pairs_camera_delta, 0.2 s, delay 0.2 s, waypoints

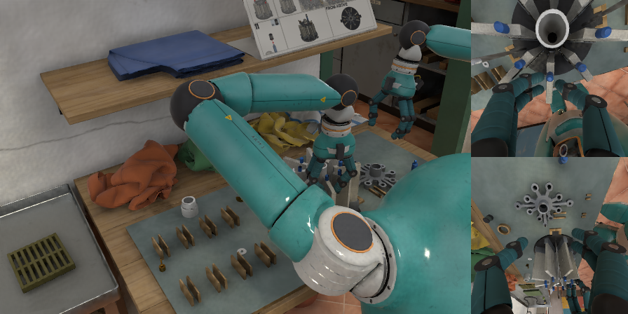R 390 -79 1145, -16 90 41, 51 43 -75, 69, tips 0 -44 146, 12 42 147, -12 43 146. L 213 70 991, 3 85 53, 99 -10 10, 16, tips 0 17 145, 12 -16 146, -12 -16 146. Base. Camera 753, -6 -85 -53

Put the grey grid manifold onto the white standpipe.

R: position x=+0 y=+0 z=+0 rotation rx=+0.1 ry=+0.1 rz=+0.0 grip=+1 thumb thumb_x=+0 thumb_y=+0 thumb_z=+0 index index_x=+0 index_y=+1 index_z=+0 | L: position x=-1 y=-17 z=-11 rotation rx=-0.3 ry=-0.7 rz=-0.5 grip=+1 thumb thumb_x=+0 thumb_y=+0 thumb_z=+0 index index_x=+0 index_y=+0 index_z=+0 middle middle_x=+0 middle_y=+1 middle_z=+0 | base forward=+0 left=+0 turn_left=+0.0
